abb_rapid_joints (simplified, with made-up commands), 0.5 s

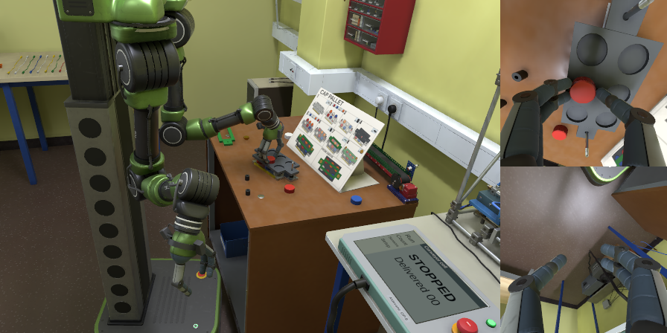R joints 55 -18 141 -30 -100 -120, 207 -466 116, 16 0 -99, 55 83 9, 50, tips 0 -34 146, 12 33 146, -12 33 146. L joints -1 -9 123 -24 -84 -142, 432 255 59, -3 -2 -100, 76 65 -4, 35, tips 0 27 144, 12 -26 146, -12 -26 146. Torso joints 559. Base. Camera 294 -1140 826, 4 86 -50, 100 -2 4
T_ROB_R: MoveAbsJ [55.3,-18.4,140.6,-30.1,-100.2,-120.0], v10, fine, tool0;
T_ROB_R: g_MoveTo 50.0;
T_ROB_R: Set_thumb [0.0,-34.0,145.7];
T_ROB_R: Set_index [11.5,33.1,146.4];
T_ROB_R: Set_middle [-11.5,33.1,146.4];
T_ROB_L: MoveAbsJ [-1.3,-9.4,122.7,-24.4,-84.1,-141.9], v10, fine, tool0;
T_ROB_L: g_MoveTo 35.5;
T_ROB_L: Set_thumb [0.0,26.7,144.5];
T_ROB_L: Set_index [11.5,-25.6,146.1];
T_ROB_L: Set_middle [-11.5,-26.1,146.3];
Set_torso [558.6];
Set_base [0.0,0.0,0.0];

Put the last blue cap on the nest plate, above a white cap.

T_ROB_R: Set_thumb [0.0,-33.9,145.9];
T_ROB_R: Set_index [11.5,33.4,146.4];
T_ROB_R: Set_middle [-11.5,33.4,146.4];
T_ROB_L: MoveAbsJ [-4.5,-3.8,125.5,-25.4,-92.5,-143.7], v100, fine, tool0;
T_ROB_L: g_MoveTo 56.8;
T_ROB_L: Set_thumb [0.0,37.5,145.5];
T_ROB_L: Set_index [11.5,-36.9,146.0];
T_ROB_L: Set_middle [-11.5,-36.3,146.3];
